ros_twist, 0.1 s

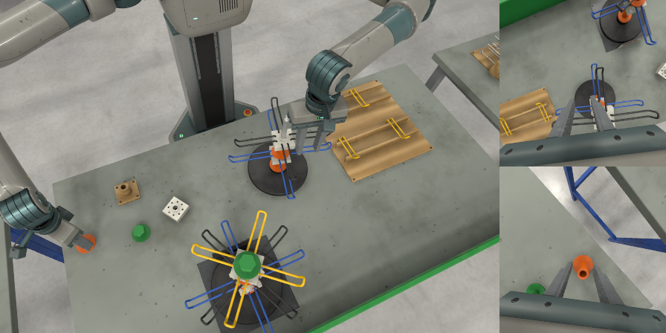R 558 -602 36, 0 0 -100, -78 -62 0, 52. L 627 64 215, 6 -2 -100, -22 -97 0, 38. Base. Camera 975 -267 944, -43 20 -88, 40 92 1

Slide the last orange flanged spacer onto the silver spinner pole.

right_twist: {linear: {x: 0.001, y: 0.008, z: 0.001}, angular: {x: 0.02, y: 0.03, z: 0.00}}
right_gripper: {position: 0.012}
left_twist: {linear: {x: 0.036, y: 0.253, z: -0.016}, angular: {x: 0.07, y: 0.05, z: 0.22}}
left_gripper: {position: 0.038}
cmd_vel: {linear: {x: 0.000, y: 0.000}, angular: {z: 0.00}}
